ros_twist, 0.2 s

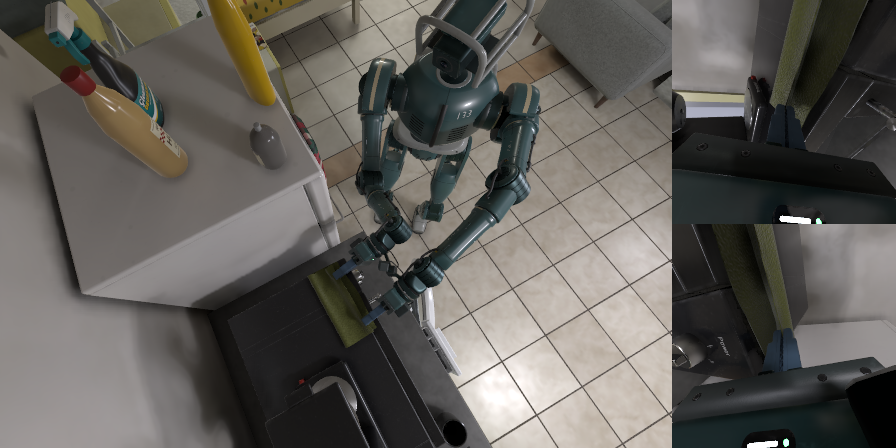R 666 -166 311, 72 -61 -33, 25 -21 95, 2. L 760 -57 310, 73 -55 -41, -33 24 -91, 1. Camera 785 -69 1215, -27 -16 -95, -29 95 -7

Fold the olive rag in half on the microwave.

right_twist: {linear: {x: 0.000, y: 0.000, z: 0.000}, angular: {x: 0.00, y: 0.00, z: 0.00}}
right_gripper: {position: 0.014}
left_twist: {linear: {x: 0.000, y: 0.000, z: 0.000}, angular: {x: 0.00, y: 0.00, z: 0.00}}
left_gripper: {position: 0.013}
